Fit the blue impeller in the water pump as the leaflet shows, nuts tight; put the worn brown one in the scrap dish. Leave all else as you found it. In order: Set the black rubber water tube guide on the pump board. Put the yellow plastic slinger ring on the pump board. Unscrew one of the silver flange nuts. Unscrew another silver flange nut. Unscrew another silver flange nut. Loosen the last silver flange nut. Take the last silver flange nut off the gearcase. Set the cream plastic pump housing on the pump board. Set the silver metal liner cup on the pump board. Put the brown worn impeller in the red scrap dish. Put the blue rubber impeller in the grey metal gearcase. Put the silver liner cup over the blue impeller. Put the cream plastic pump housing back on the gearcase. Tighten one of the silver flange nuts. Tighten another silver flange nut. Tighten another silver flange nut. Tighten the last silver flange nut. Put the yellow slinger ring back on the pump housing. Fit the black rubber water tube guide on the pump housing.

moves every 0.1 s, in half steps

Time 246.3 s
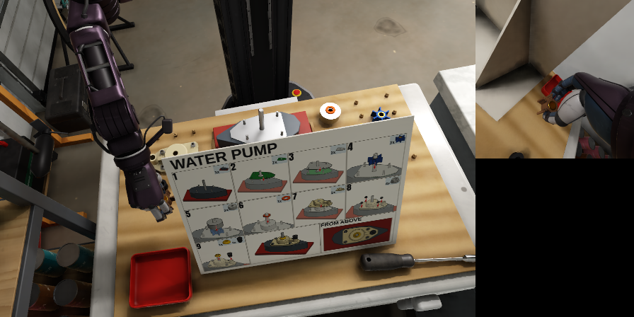C562 R445655305500600500529500404026t513519604i519556605m505559605r492536547l482535543e419595389

R501500512500502500500 B501493504
R501500516 B501492506
R503498516500504500500 B501490507
R503498520 B501489508
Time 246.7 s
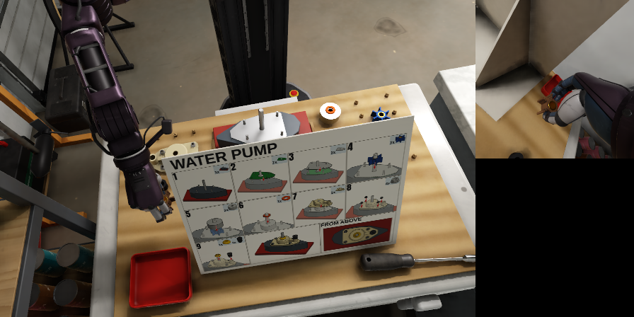C562 R445655305500600500529500404026t513519604i519556605m505559605r492536547l482535543e415595388

R503498522500504500500 B501488508
R503498524500504500500e489490513 B501487509
R503498524500504500500e487490515 B501485510
R503498526500504500500t500512498e485498515 B502484511
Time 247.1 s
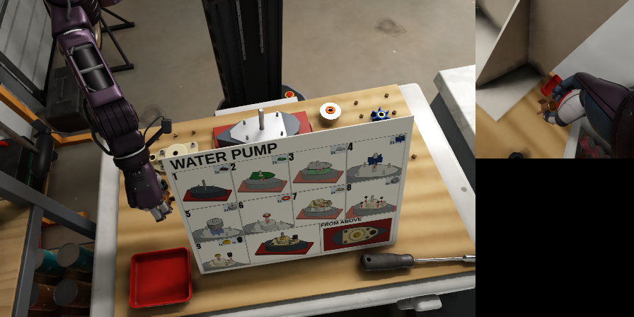C562 R444655305500600499529499404026t513519604i519556605m505559605r492536547l482535543e410593386

R503500528502504500500 B502484511
R503498528502506500500 B501484511
R504498530 B501483512
R504498530500506500500 B502483512
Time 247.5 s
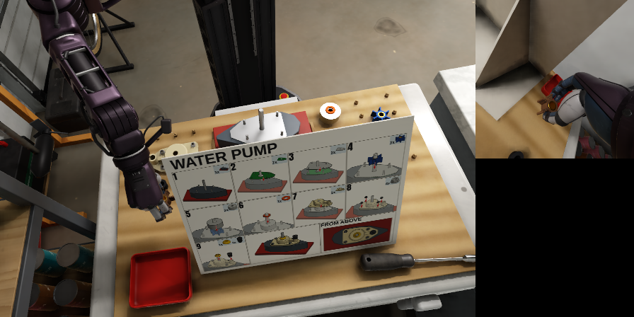C562 R444655305500600500529500404026t512519605i519556605m505558605r492536547l482535543e404594383

R504500528 B502483512
R504500526500506500500 B501483511
R503498528 B501483511
R503498528500506500500 B502483511
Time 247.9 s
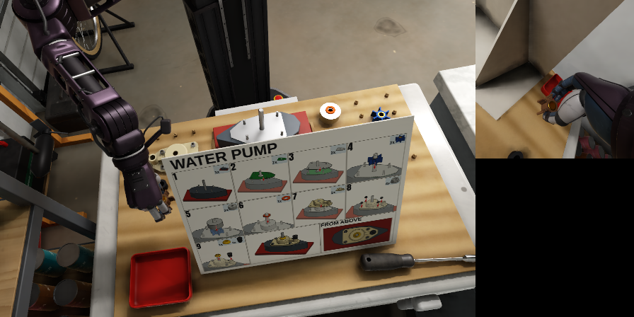C562 R444655305500600500529500404026t512519605i519556605m505558605r492536547l482535543e398595380

R503498526 B502484511
R505500524500504500500 B501485511
R503500524500504500500 B501486510
R503498524500504502500 B501487509
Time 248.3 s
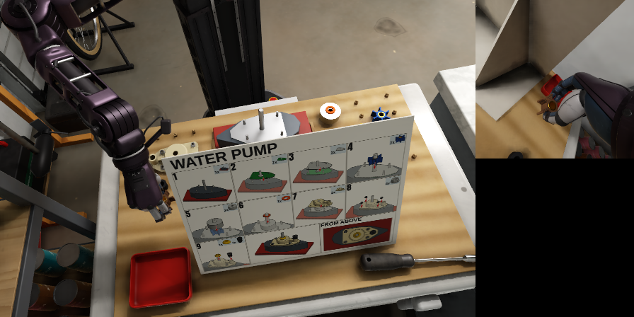C562 R444655305500600500529500404026t512519605i519556605m505558605r492536547l482535543e393596376

R503498520500504502500 B501488508
R505498518 B501490507
R503498516500502500500 B501491506
R503500514 B501493505
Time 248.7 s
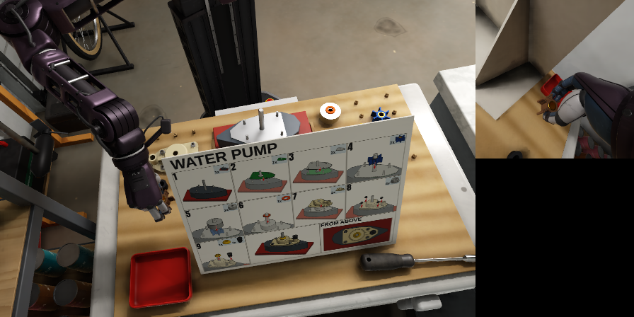C562 R444655305499600500529500404026t512519605i519556605m505558605r492536547l482535543e390597373

R503500510500502500500 B500494504
R501500508 B500496503
B500497502
hold
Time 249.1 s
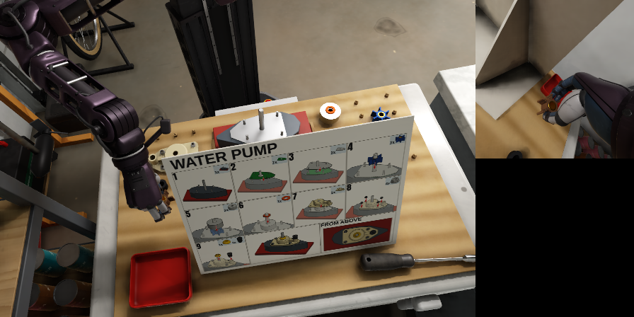C562 R444655305499600500529500404026t512519605i519556605m505558605r492536547l482535543e388597372

hold
hold
R493510465500498500500
R487522428500496500500
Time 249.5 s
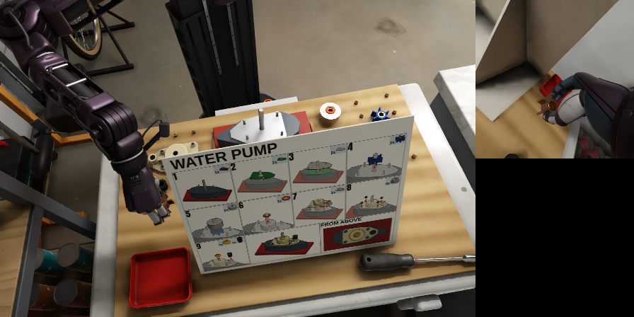C562 R443656301500600500530500404026t512519605i519556605m505558605r492536547l482535543e389597371

R482532402500494500500
R484532400500494500500
R482528400498494500500
R483530404498494500500
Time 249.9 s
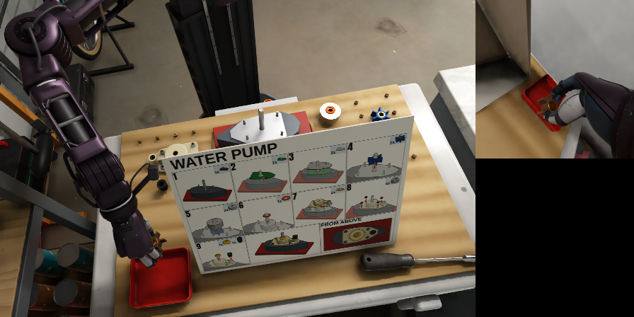C562 R439663282500600501534501406026t512519605i519556605m505558605r492536547l482535543e400596361

R486544422498494500500
R491558445
R495558471
R499546490
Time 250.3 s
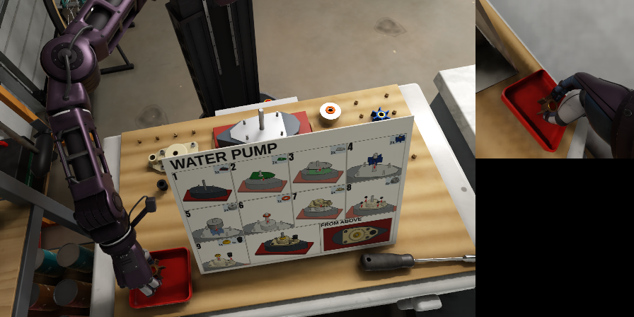C562 R437673272500600501536501407026t512519605i519556605m505558605r492536547l482535543e413603354

R500532502
R500520504
R502510502498500500500
hold
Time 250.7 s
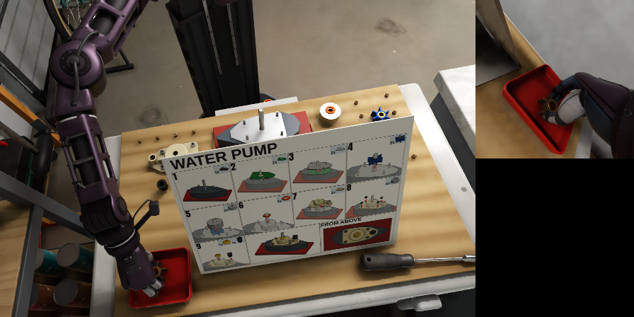C562 R437677272500600500536500407026t512519605i519556605m505558605r492536547l482535543e414607353

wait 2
Rt500506499i500498500m500496499
Rt501500500i500500501m500499500
Rt500498500i500502500m500502500
Rt500496500i500504500m500504500
Rt500492500i500510499m500509500r500500501l500500501
Rt500492500i500510500r500499505l501498502
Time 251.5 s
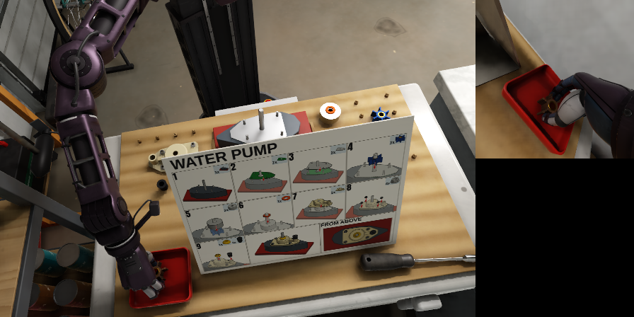C562 R437677272500600500536500407035t512514605i519561605m506563605r492536547l482535543e415607353

Rt500496500i500507500r500499504l501498504
Rl500499503
R500498504t500501500r500498503l500500502
Rr500498503l500500503
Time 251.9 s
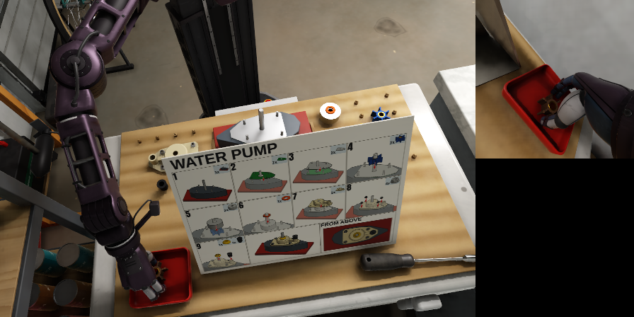C562 R437677272500600500536500407045t512510605i519568605m506568605r492534551l482533546e414607353

R502490504t500501500
R502476502l500500502
R502462502r500501501l500500502
R502454504e487468505
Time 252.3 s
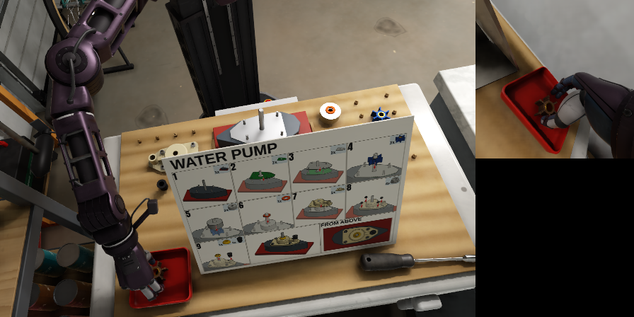C562 R437674272500600500536500407044t512511605i519568605m506568605r492533554l482533549e413605354

R501450510
R502450522r500501501
R501448546
R500446576
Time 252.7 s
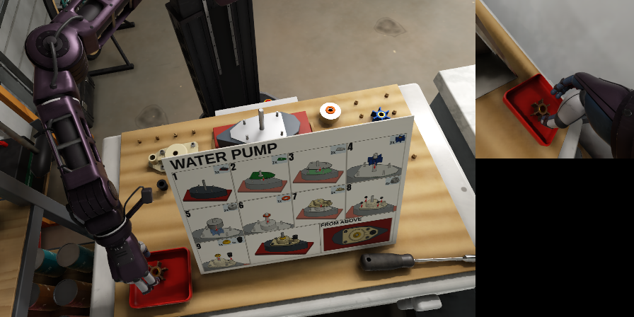C562 R437665276500600500536500407044t512511605i519568605m506568605r492534555l482533550e407597356

R503442597
R503438609
R503438609
R503438609502498500500
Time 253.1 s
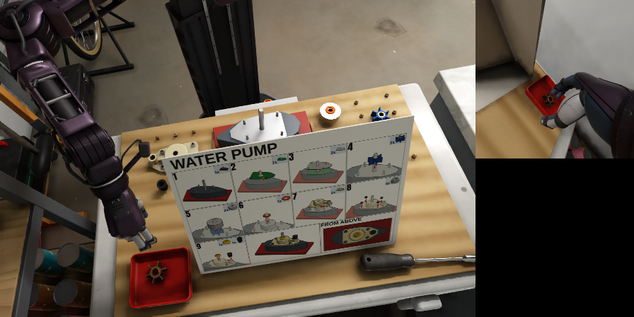C562 R438653295500600499535499406044t512511605i519568605m506568605r492534555l482533550e390596370

R511444608
R526450607
R548462601502498500500
R574476590
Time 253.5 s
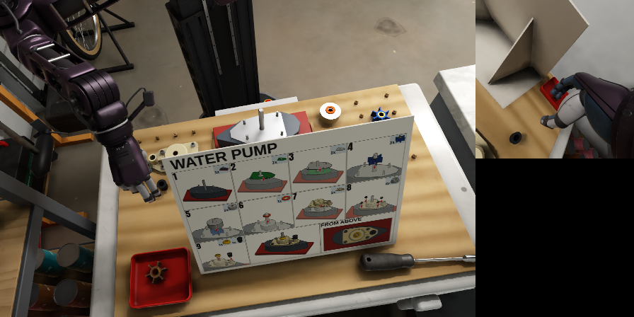C562 R442643315500600499536499407044t512511605i519568605m506568605r492534555l482533550e382600380

R591490579
R599498574502498500500
R600500570502496500500
R602500570
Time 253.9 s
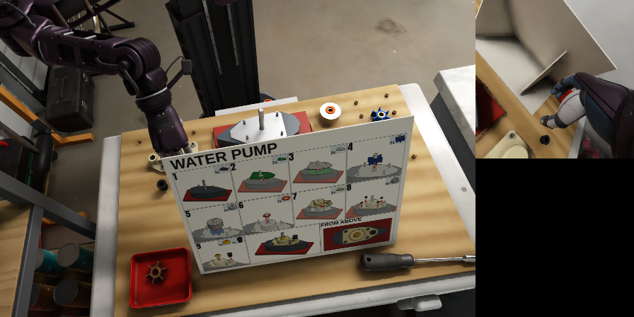C562 R460642329500600499537499407044t512511605i519568605m506568605r492534555l482533550e387596373

R602500570e569460432
R601500572502498500500
R600500570
R601500572502496500500e615446435
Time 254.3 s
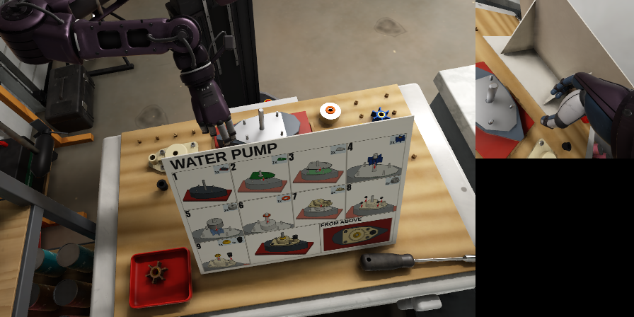C562 R479642343500600500539500408044t512511605i519568605m506568605r492534555l482533550e403588360

R602500570e636428445
R600498570e651418461
R600500570500498500500e653438473
R600502568e650464485
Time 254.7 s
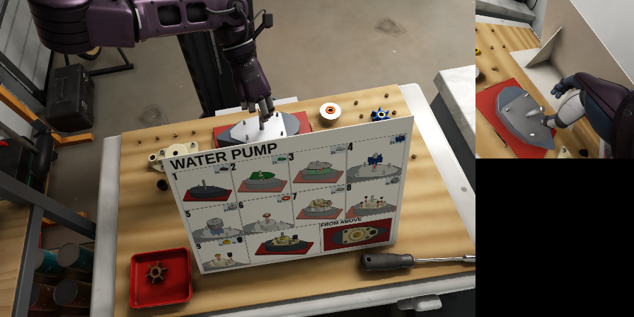C562 R499642356499600500540500408044t512511605i519568605m506568605r492534555l482533550e431575351

R605508561500498498500e645488492
R608518549500498498500e639502502
R611530533e628516509
R613540519500496500500e613530513
